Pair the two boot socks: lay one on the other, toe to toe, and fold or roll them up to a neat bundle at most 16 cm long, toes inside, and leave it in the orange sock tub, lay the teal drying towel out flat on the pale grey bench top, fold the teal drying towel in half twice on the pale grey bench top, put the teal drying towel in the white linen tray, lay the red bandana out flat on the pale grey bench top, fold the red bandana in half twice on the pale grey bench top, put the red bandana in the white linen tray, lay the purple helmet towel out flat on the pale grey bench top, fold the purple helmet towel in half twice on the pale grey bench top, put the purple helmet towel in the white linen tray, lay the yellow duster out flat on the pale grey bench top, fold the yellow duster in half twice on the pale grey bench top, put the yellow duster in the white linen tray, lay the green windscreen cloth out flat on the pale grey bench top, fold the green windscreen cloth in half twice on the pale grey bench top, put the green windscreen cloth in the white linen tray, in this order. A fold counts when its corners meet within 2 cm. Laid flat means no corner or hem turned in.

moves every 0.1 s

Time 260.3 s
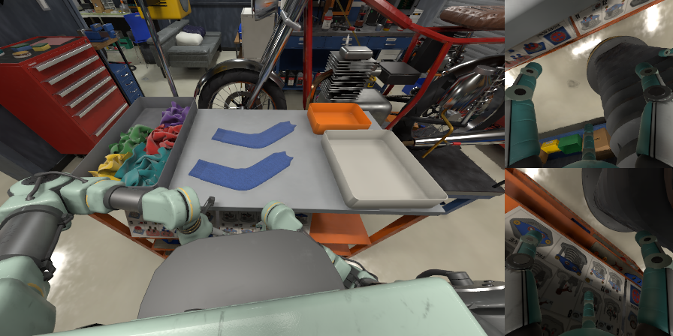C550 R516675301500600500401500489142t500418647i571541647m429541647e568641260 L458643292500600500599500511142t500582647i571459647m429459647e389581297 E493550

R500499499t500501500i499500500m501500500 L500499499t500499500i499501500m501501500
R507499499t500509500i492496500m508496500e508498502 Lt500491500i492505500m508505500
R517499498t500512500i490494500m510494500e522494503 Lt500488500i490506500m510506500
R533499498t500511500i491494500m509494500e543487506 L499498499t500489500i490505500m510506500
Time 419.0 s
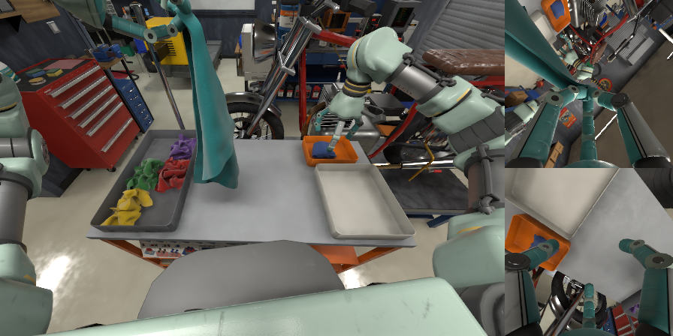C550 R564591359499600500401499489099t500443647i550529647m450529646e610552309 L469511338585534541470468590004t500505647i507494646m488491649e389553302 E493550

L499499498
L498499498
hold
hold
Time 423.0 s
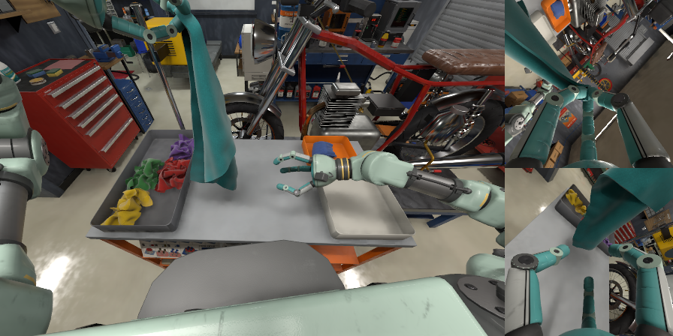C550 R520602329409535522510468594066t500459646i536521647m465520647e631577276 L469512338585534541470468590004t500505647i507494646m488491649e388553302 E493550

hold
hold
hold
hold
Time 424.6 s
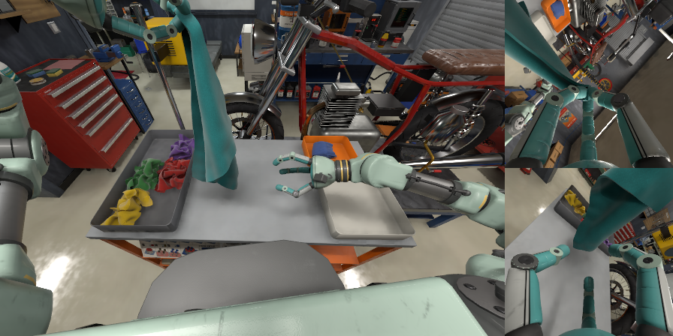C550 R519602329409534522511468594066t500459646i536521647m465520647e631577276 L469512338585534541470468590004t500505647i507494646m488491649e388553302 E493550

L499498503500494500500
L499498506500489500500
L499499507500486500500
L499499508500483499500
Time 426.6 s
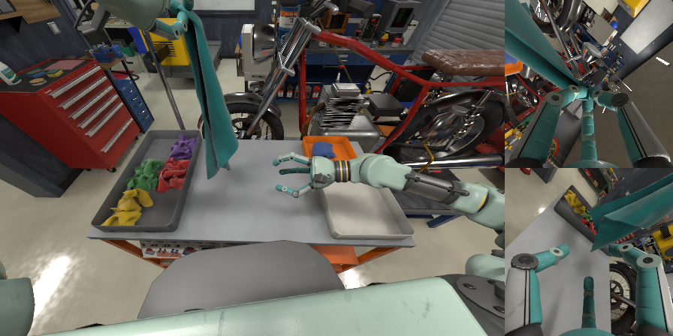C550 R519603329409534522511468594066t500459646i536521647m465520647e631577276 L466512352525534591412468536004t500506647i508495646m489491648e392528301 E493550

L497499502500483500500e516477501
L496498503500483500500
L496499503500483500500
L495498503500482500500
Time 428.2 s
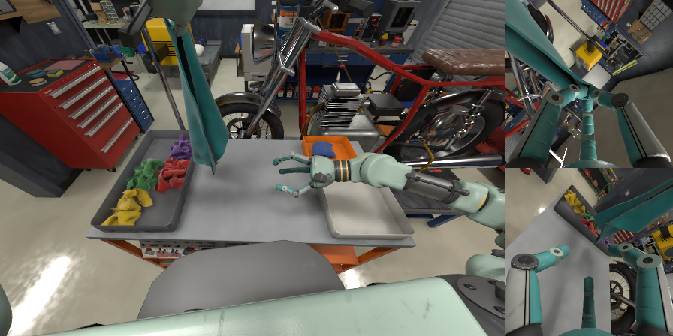C550 R519603329409534522511468594066t500459646i536521647m465520647e630577277 L459512356459534585410467470003t500506647i509496647m490491647e414494292 E493550

hold
hold
hold
hold
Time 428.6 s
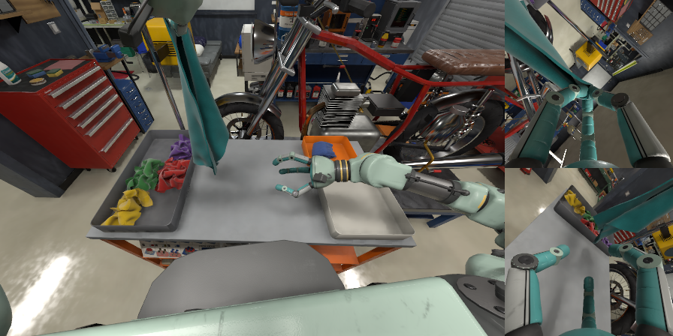C550 R519603329409534522511468594066t500459646i536521647m465520647e631577276 L459512356459534585410467470003t500506647i509496647m490491647e414493292 E493550

hold
hold
hold
hold
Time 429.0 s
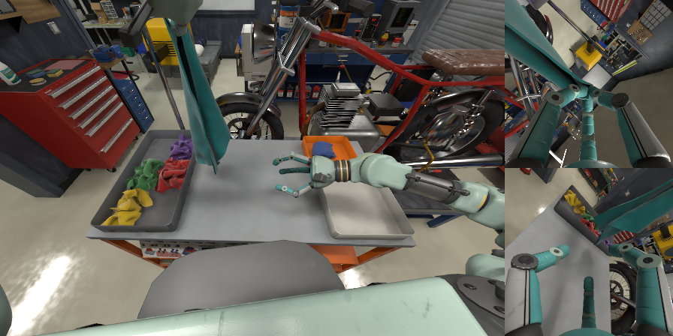C550 R519603329409534522511468594066t500459646i536521647m465520647e631577277 L459512356459534585410467470003t500506647i509496647m490491647e414493292 E493550

hold
hold
hold
hold
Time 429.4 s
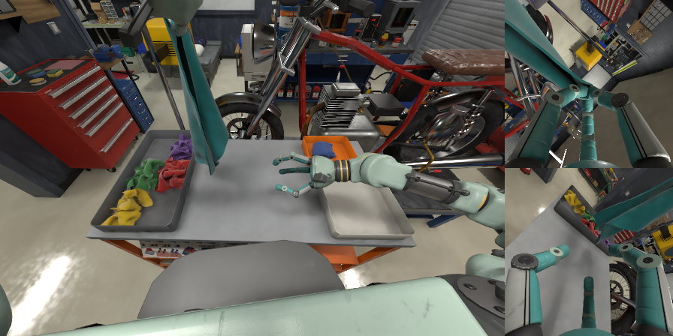C550 R519603329409534522511468594066t500459646i536521647m465520647e631577276 L459512356459534585410467470003t500506647i509496647m490491647e414493292 E493550

hold
hold
hold
hold
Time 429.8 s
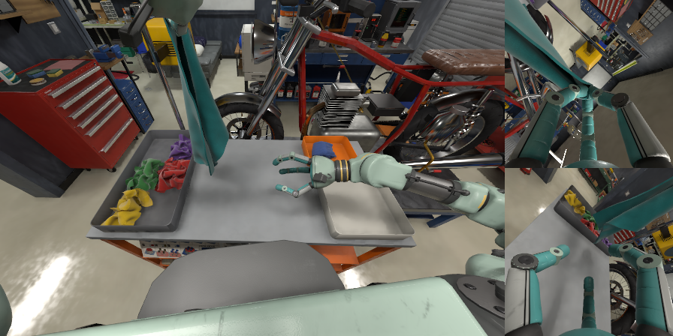C550 R519603329409534522511468594066t500459646i536521647m465520647e631577277 L459512356459534585410467470003t500506647i509496647m490491647e414493292 E493550

hold
hold
hold
hold
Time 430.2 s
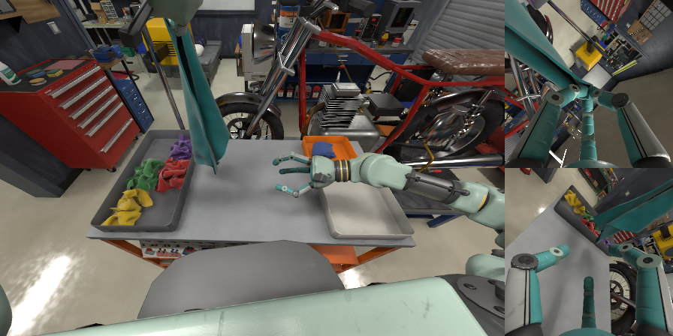C550 R519603329409534522511468594066t500459646i536521647m465520647e631577277 L459512356459534585410467470003t500506647i509496647m490491647e414493292 E493550

hold
hold
hold
R491500498499504502500t500496500i503502500m496502500
R484501497498507504500
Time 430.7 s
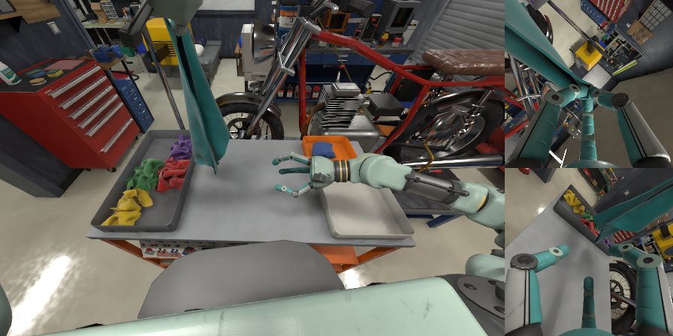C550 R518603329409534524513469594070t500457646i537522647m463521647e630577277 L459512356459534585410467470003t500506647i509496647m490491647e414493292 E493550

R476501495497509505500m497502500e490518508
R473501495497510506500e486531505
R472501495497511506500e481546500
R468501495496513507500e471564495
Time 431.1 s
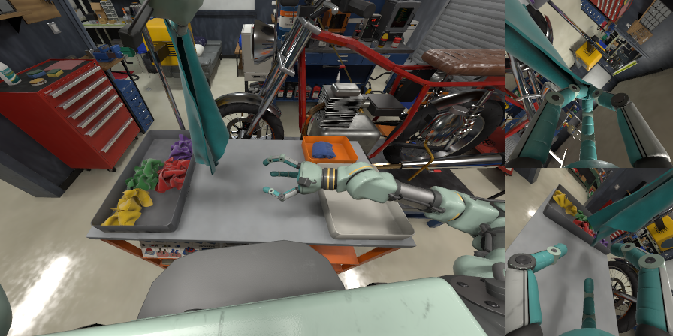C550 R511604328410530531523473593074t500455646i539523647m461522647e627585278 L459512356459534585410467470003t500506647i509496647m490491647e414494292 E493550

R463501495496516509500e457580491 Le500506505
R459501496495518510500e442590487
R457501497495520511500e429591482
R456501497494521511500e419585478
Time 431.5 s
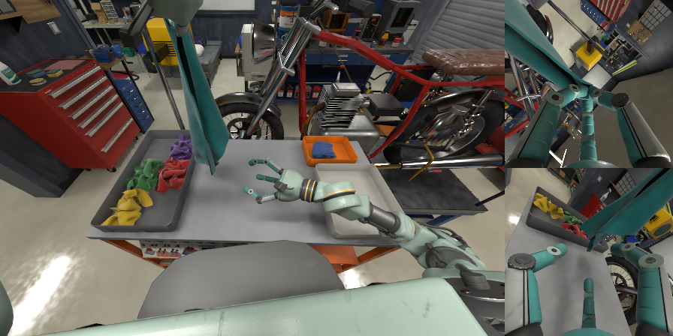C550 R497604327415522547544482588074t500455646i539523647m461522647e611612275 L459512356459534585410467470003t500506647i509496647m490491647e414494293 E493550

R456501496494521511500e411576473
R456501495494520511500e405566468
R456500495494519510500e402555463
R461500495495517509500e411541463
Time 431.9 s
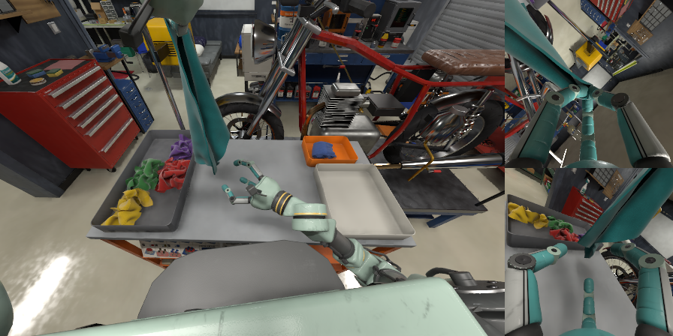C550 R485605327423516562562493578074t500455646i539523647m461522647e582635265 L459512356459534585410467470003t500506647i509496647m490491647e414494293 E493550

R468500496496514507500
R480500496497509505500
hold
R497499498
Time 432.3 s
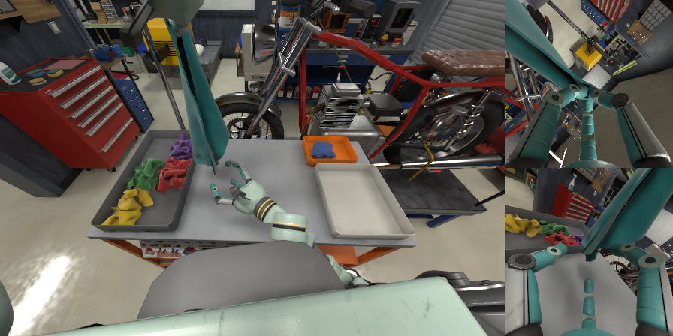C550 R477605327431514571572500570074t500455646i539523647m461522647e563642256 L459512356459534585410468470003t500506647i509496647m490491647e415494293 E493550

hold
R500499499
hold
hold
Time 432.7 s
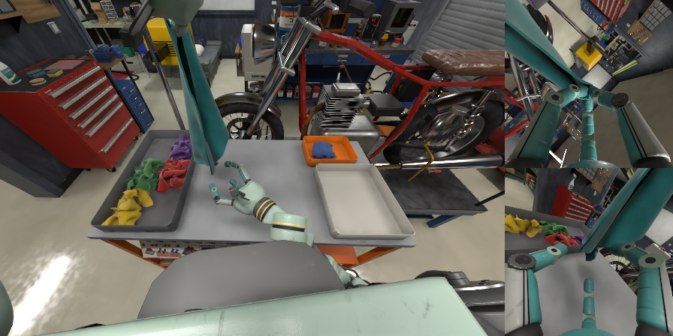C550 R477605327431514571572501570074t500455646i539523647m461522647e562642256 L459512356459534585410467470003t500506647i509496647m490491647e414494293 E493550

hold
hold
hold
hold
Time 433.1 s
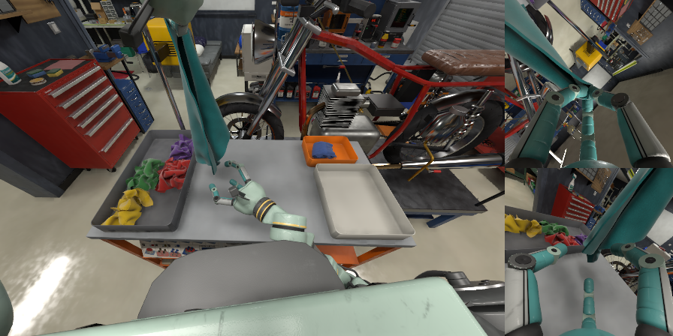C550 R477605327431514571571501570074t500455646i539523647m461522647e563642256 L459512356459534585410468470003t500506647i509496647m490491647e414494293 E493550

hold
hold
hold
hold
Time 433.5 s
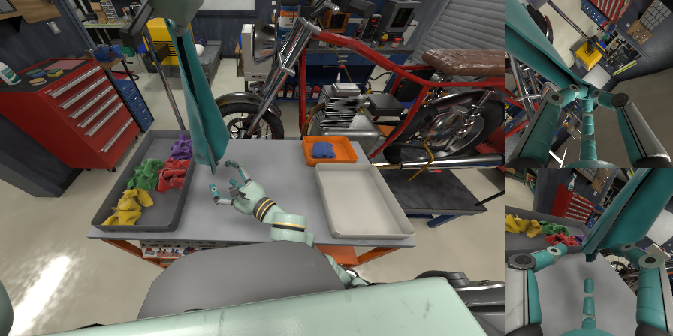C550 R477605327431514571571501570074t500455646i539523647m461522647e562642256 L459512356459534585410468470003t500506647i509496647m490491647e414494293 E493550

hold
hold
hold
hold
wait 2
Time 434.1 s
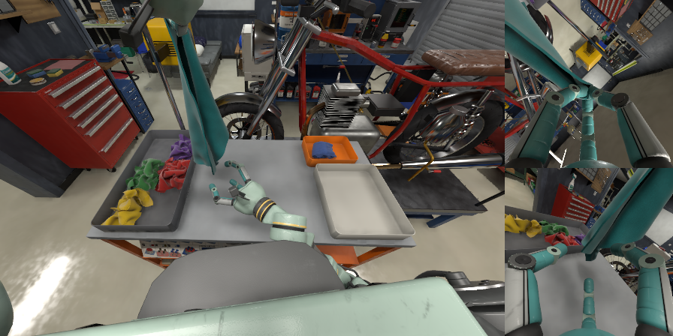C550 R477605327431514571571501570074t500455646i539523647m461522647e563642256 L459512356459534585410468470003t500506647i509496647m490491647e414494293 E493550

hold
hold
hold
hold
R499499500
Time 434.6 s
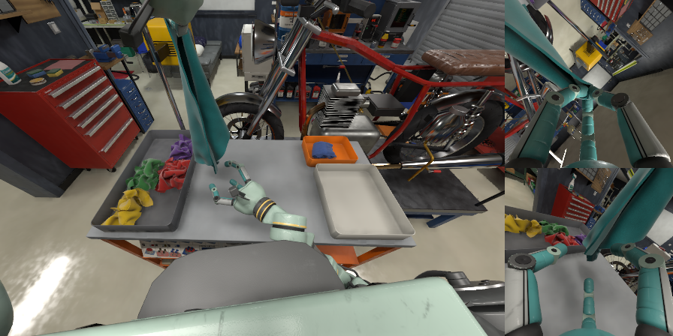C550 R477605327431514571571501570074t500455646i539523647m461522647e563642256 L459512356459534585410468470003t500506647i509496647m490491647e414494293 E493550

R496500503
R491501507
R484503512
R479504516
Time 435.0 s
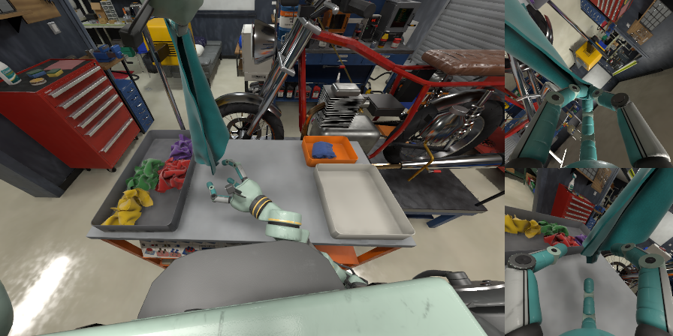C550 R473606330431514571571501570074t500455646i539523647m461522647e560642258 L459512356459534585410467470003t500506647i509496647m490491647e414494293 E493550

R476505519
R476505519
R479504516
R484503513
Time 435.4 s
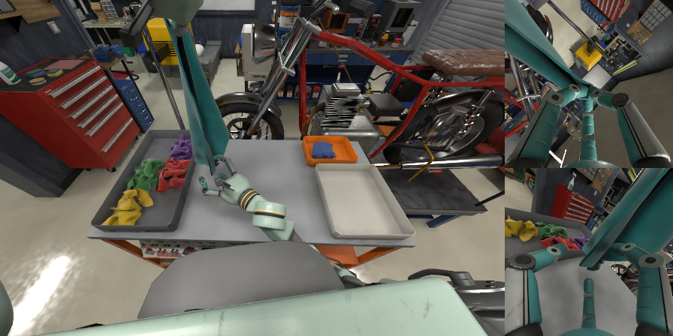C550 R466608336431514571571500570074t500455646i539523647m461522647e554642262 L459512356459534585410468470003t500506647i509496647m490491647e415494293 E493550

R491501507
hold
hold
hold
hold
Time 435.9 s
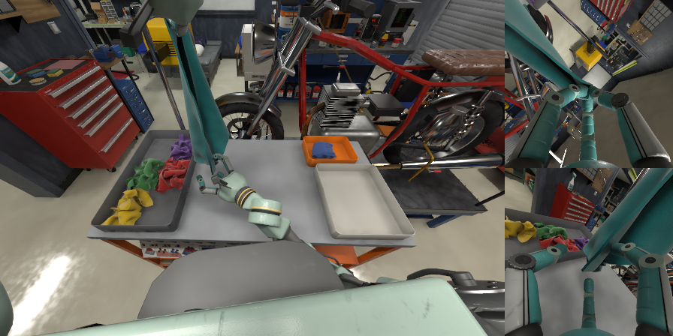C550 R464608337431514571571500570074t500455646i539523647m461522647e552641263 L459512356459534585410468470003t500506647i509496647m490491647e415494293 E493550

hold
R501499499
hold
hold
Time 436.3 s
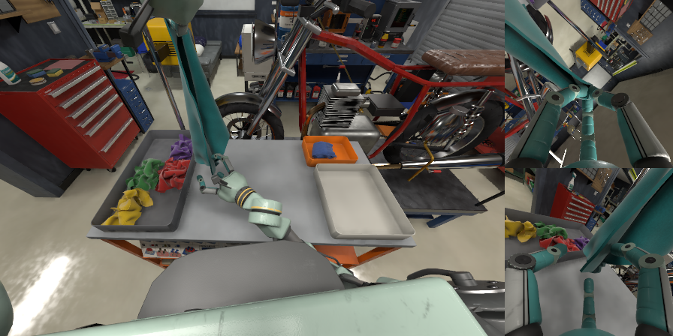C550 R465608337431514571571500570074t500455646i539523647m461522647e552641263 L459512356459534585410468470003t500506647i509496647m490491647e415494293 E493550

R501499499
Rt500505500i496497500m504498500
hold
Ri496497500m504498500
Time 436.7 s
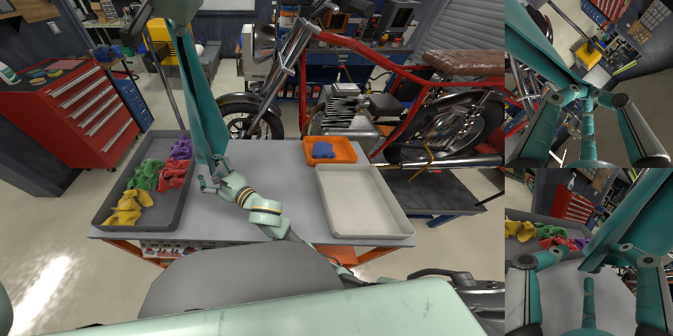C550 R465609337431514571571500570068t500458646i536521647m464521647e552641263 L459512356459534585410468470003t500506647i509496647m490491647e415494293 E493550

Rt500504500i495497500m504497500
Rt500504500i495498500m504497500
Rt500504500i495497500m504497500
Rt500504500i495497500m504498500
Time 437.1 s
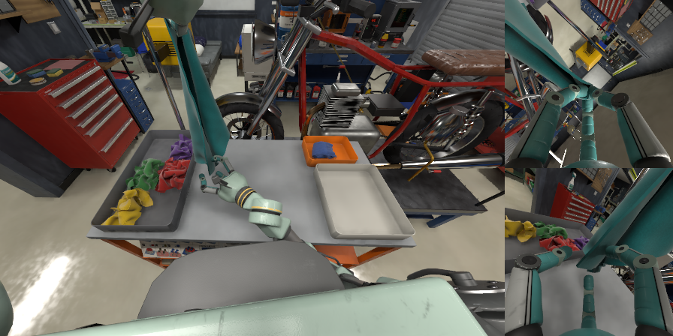C550 R465609337431514571571500570056t500463646i531518647m468518647e552641263 L459512356459534585410468470003t500506647i509496647m490491647e415494293 E493550

Rt500504500i495497500m505498500
Rt500504500i495497500m504498500
Rt500504501i495497500m504498500
Rt500504501i495497500m504497500
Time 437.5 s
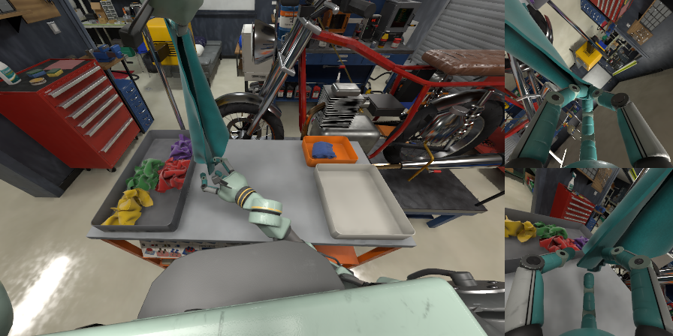C550 R465609337431514571571500570045t500468647i525514647m473516647e552641263 L459512356459534585410468470003t500506647i509496647m490491647e415494293 E493550

Rt500504500i495497500m504497500
Rt500506500i495497500m504497500
Rt500506500i495497500m504498500
Rt500505500i495497500m504498500
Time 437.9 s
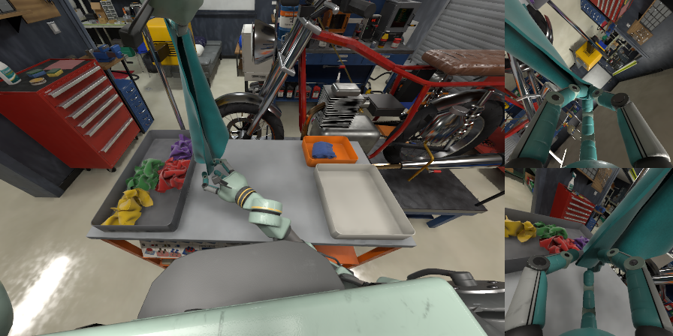C550 R465609337431514571571500570033t500475647i519511647m478513647e552641263 L459512356459534585410468470003t500506647i509496647m490491647e415494293 E493550

Rt500506500i495497500m504498500
Rt500506500i495497500m504498500
Rt500506500i495497500m504498500
Rt500506500i495497500m504498500
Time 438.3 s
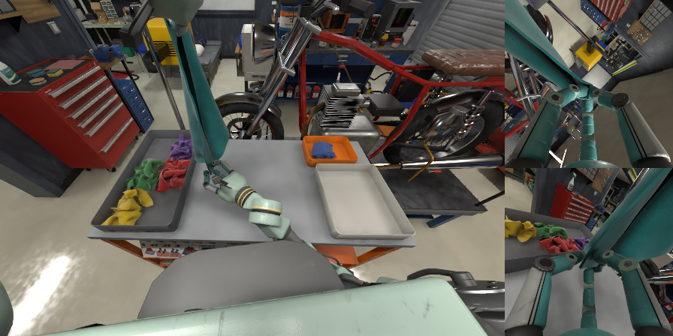C550 R465609337431514571571500570020t500482647i514508647m482510647e552641263 L459512356459534585410468470003t500506647i509496647m490491647e415494293 E493550

Rt500506500i495497500m504498500
Rt500506500i495497500m505497500
Rt500506500i494497500
Rt500506500i494497500m505497500
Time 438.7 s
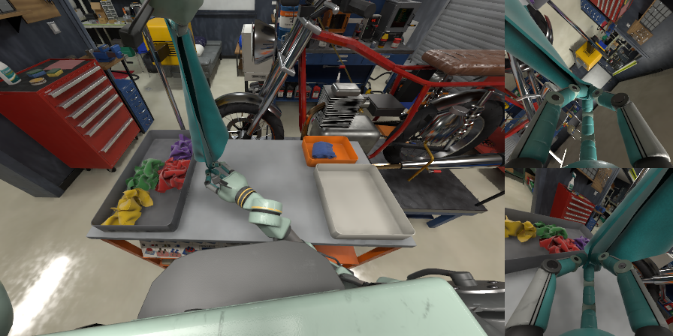C550 R465609337431514571571500570009t500488647i509505648m487508647e552641263 L459512356459534585410468470003t500506647i509496647m490491647e415494293 E493550

Rt500506500i494496499m505497500
Rt500507499i493495498m505497500
Rt500505499i496497498m505497500
Rt500503498m506496499
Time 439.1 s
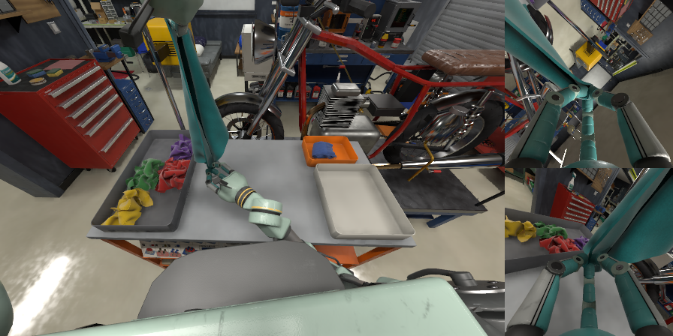C550 R465609337431514571571500570005t500490649i508507649m491506648e552641263 L459512356459534585410468470003t500506647i509496647m490491647e415494293 E493550

Rm506496499
Rm507496499
Rm507496499
Rt500508496i491493495m508495495
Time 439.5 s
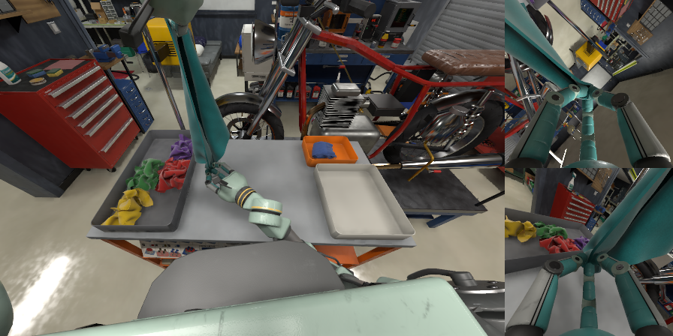C550 R465609337431514571571500570003t500489649i507506649m494504649e552641263 L459512356459534585410468470003t500506647i509496647m490491647e415494293 E493550

R503497500501500499500t500521489i476485483m522487483 L499499498501500499500
R510494501502499496500t500531480i465478468m533480468 L497500498502501496500
R520489504504498493500t500535475i462476460m537478461e524492523 L493501498503502492500
R530483507506497489500e538486534 L488502498503503487500
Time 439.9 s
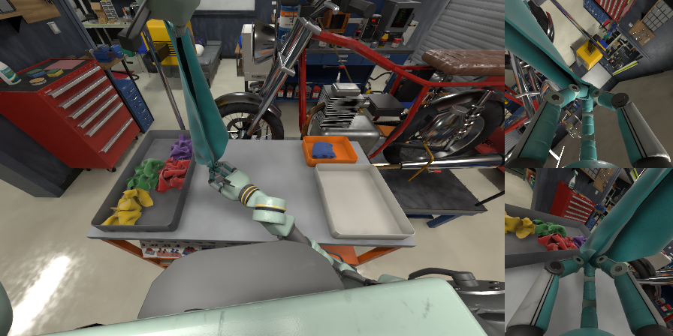C550 R468607338431515570571495571000t500491647i503507647m495504648e555641265 L458512356462535586408473470003t500506647i509496647m490491647e413495293 E493550

R538479510508496486500t500533476e548480542 L484504498504504484500
R543478510509495485500 L482506498505505482500
R544477511510494484500i468474463 L482507497505505481500
R544476511510494483500 L482508496505505480500
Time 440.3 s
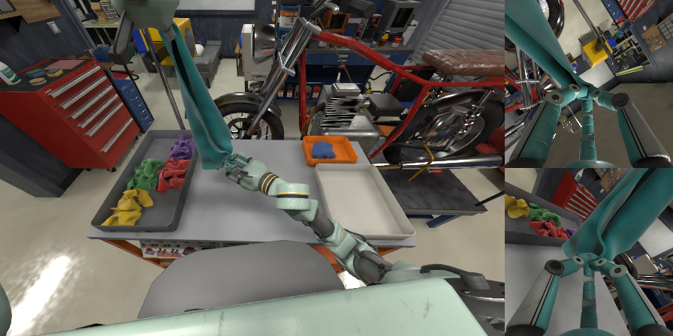C550 R482601342430520568564477573000t500491647i499508646m494504648e571634278 L452515356474537589404493475003t500506647i509496647m490491647e401503293 E493550

R542474512511494483500 L483508496504505479500
R540472512511494483500 L483509496503504479500
R538472512511494483500 L484510497501504478500
R536472512510493484500 L485512497499504478500e470538496
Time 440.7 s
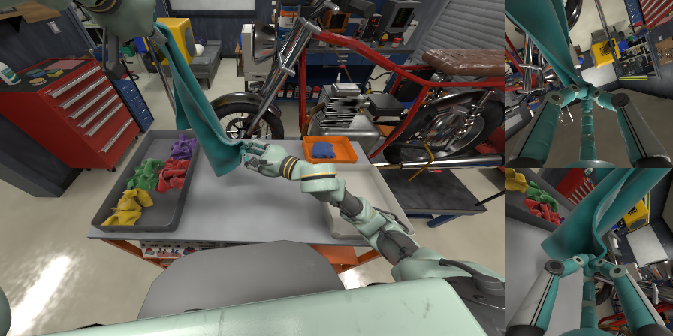C550 R495592346430526566553456573000t500491648i498507645m494503648e588620289 L447518355487539591404517479003t500506647i509496646m491490647e390513291 E493550

R536472513510493484500 L486514497498504478500e472539496
R534472513511493484500 L486515497497504478500
R533472514511493484500 L486516497497504477500
R531472513511493484500 L486516498498504477500
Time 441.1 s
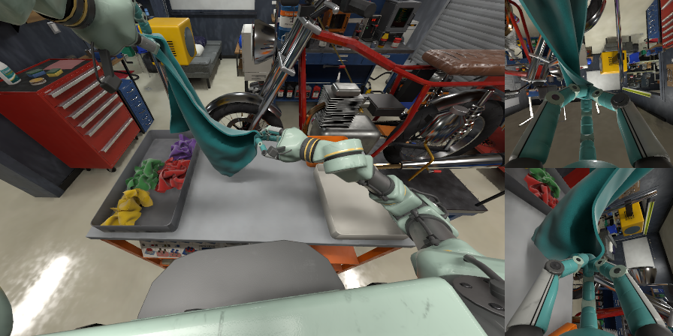C550 R506584350430531564538440570000t500491648i497507645m493503648e603603295 L443524355502544590410540482003t500506647i509496646m491490647e380525289 E493550

R529472513511492484500 L487518498498504477500
R526472512511492484500i471475465 L488518498498504478500
R524472512511492484500 L489518498497504478500
R522471511511492484500 L490517499496503478500
